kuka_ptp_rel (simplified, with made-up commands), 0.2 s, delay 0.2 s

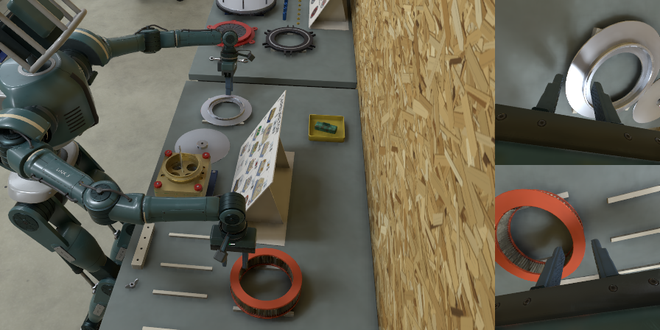R joints 84 31 -80 38 -99 91 -84, 625 -352 936, 0 0 -100, -100 -2 0, 42. L joints 51 61 -45 55 86 -91 -12, 475 518 863, 1 -29 -96, 2 -96 29, 43. Torso joints 396. Base. Camera 769 -1126 2019, -10 72 -68, 99 12 -1

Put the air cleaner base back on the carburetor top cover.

R: PTP_REL {A1 0.00, A2 0.03, A3 0.00, A4 0.06, A5 0.00, A6 0.01, A7 0.03}
L: PTP_REL {A1 -0.47, A2 -0.27, A3 -0.01, A4 -0.02, A5 -0.04, A6 0.54, A7 0.04}
